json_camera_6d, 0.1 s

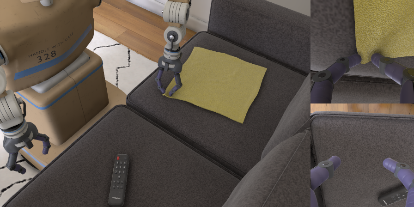R -346 161 924, 1 65 76, 62 -60 50, 62, tips 0 -40 146, 0 39 147. L 41 -50 1251, -12 82 56, 89 34 -31, 13, tips 0 21 146, 0 -9 147. Camera 942, -1 -65 -76
{"right": {"position": [-0.346, 0.161, 0.924], "rotation": [-0.784, -0.467, 0.410, 0.621, -0.603, 0.501], "gripper": 0.062, "thumb": [0.000, -0.040, 0.146], "index": [0.000, 0.039, 0.147]}, "left": {"position": [0.041, -0.050, 1.251], "rotation": [0.439, -0.463, 0.770, 0.891, 0.336, -0.306], "gripper": 0.013, "thumb": [0.000, 0.021, 0.146], "index": [0.000, -0.009, 0.147]}}

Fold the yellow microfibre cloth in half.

{"right": {"position": [-0.346, 0.161, 0.924], "rotation": [-0.784, -0.467, 0.410, 0.621, -0.603, 0.501], "gripper": 0.062, "thumb": [0.000, -0.039, 0.146], "index": [0.000, 0.039, 0.147]}, "left": {"position": [0.040, -0.049, 1.253], "rotation": [0.438, -0.464, 0.770, 0.890, 0.343, -0.300], "gripper": 0.008, "thumb": [0.000, 0.020, 0.146], "index": [0.000, -0.004, 0.147]}}
